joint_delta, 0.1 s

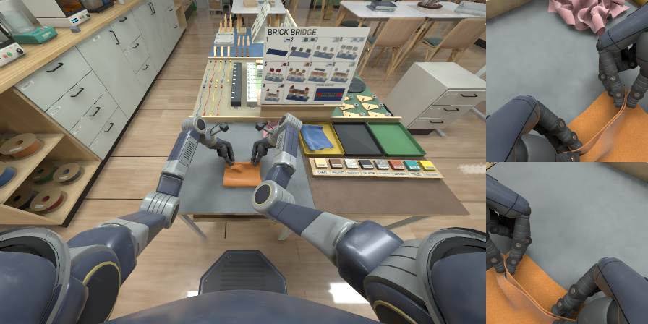R joints -29 53 57 56 -14 -94 -20, 541 -51 35, -55 32 -77, 82 35 -44, 0, tips 15 34 126, 24 47 125, 8 49 126, -10 43 56, -22 42 51. L joints 8 42 -22 59 42 -88 7, 536 58 36, -54 -33 -77, -83 35 43, 0, tips 15 -40 125, 25 -50 125, 6 -51 126, -10 -43 56, -22 -42 51. Torso joints 533. Base. Head 0 54. Camera 107 1 644, 58 0 -81, 0 -100 0

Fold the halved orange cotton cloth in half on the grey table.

R502498501497502506499500t502522492i497493497m497490494r500500500l500500500 L499499500498499503497501t502480492i496509497m499510495r500500500l500500500 B500500500
